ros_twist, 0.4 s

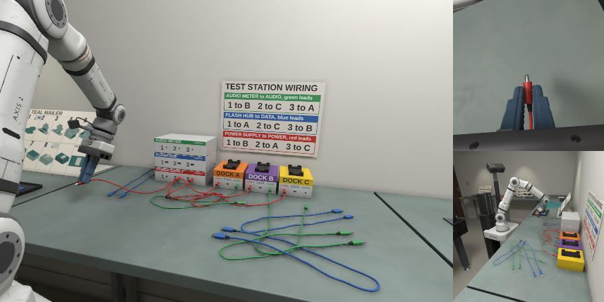R 410 249 84, -44 7 -89, 15 99 0, 10. Base. Camera -42 -416 324, 90 39 -20, 40 -92 4

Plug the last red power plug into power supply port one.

twist: {linear: {x: 0.106, y: -0.044, z: 0.058}, angular: {x: -0.01, y: 0.01, z: -1.20}}
gripper: {position: 0.000}
cmd_vel: {linear: {x: 0.000, y: 0.000}, angular: {z: 0.000}}
